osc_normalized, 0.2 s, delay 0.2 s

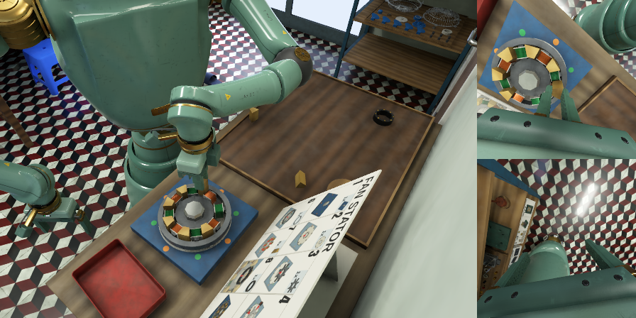R 250 -350 686, 0 0 -100, -49 -87 0, 108. L 440 -10 913, 0 1 -100, -74 67 1, 18. Base. Camera 863 -155 1491, -57 33 -75, 48 88 1

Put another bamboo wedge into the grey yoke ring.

[0.000, 0.000, 0.000, 0.000, 0.000, 0.000, -0.96, 0.000, 0.003, -0.027, 0.000, 0.000, 0.000, 0.83, 0.000, 0.000, 0.000]
